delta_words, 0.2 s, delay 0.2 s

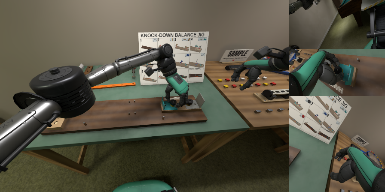R 431 289 367, 0 100 0, 12 0 99, 46, tips 15 16 124, 24 78 126, 7 77 125, -10 40 66, -21 39 59. L 140 364 315, 1 100 0, -75 1 66, 28, tips 21 -25 124, 23 -66 124, 6 -69 125, -10 -43 56, -22 -42 51. Base. Head -5 38. Camera 434, 1 72 70, 100 -1 0

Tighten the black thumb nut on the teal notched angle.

R right 0 open 1t500500500i500500500m500500500r500500500l500500500 L away 1 ccw 1 open 9t494504500i500494501m500497500r500504507l501503508 B500500500
